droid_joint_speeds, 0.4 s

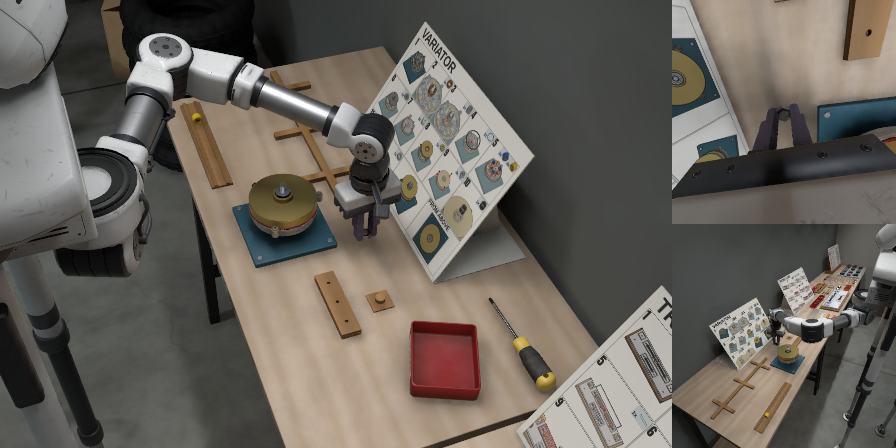R joints -68 95 101 109 89 78 -135, 700 125 878, 1 0 -100, -100 -9 -1, 18. Torso joints 668. Base. Camera 248 -831 1982, 26 64 -72, 93 -36 3

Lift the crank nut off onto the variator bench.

[0.02, -0.04, 0.05, -0.02, 0.04, -0.03, -0.01, 1.00, 0.000, 0.000, 0.000, 0.000]
